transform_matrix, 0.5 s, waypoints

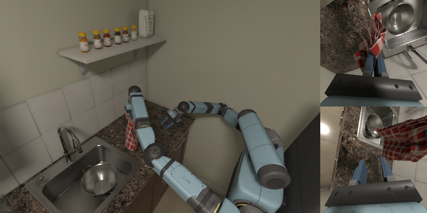R 616 -131 1204, 44 62 -65, 66 28 70, 36. L 777 1 1278, 8 7 -99, 55 83 10, 7. Camera 200 655 1921, 42 -72 -54, -84 -53 6
right matrix: -0.615 0.657 0.436 0.616 0.734 0.276 0.620 -0.131 0.287 0.701 -0.652 1.204; gripper: 0.036
left matrix: -0.831 0.551 0.079 0.777 0.556 0.829 0.067 0.001 -0.029 0.099 -0.995 1.278; gripper: 0.007

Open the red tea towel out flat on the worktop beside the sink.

right matrix: -0.555 0.673 0.489 0.646 0.628 -0.047 0.777 -0.135 0.546 0.738 -0.397 1.200
left matrix: -0.975 0.200 0.097 0.768 0.208 0.975 0.081 -0.020 -0.078 0.099 -0.992 1.275; gripper: 0.004
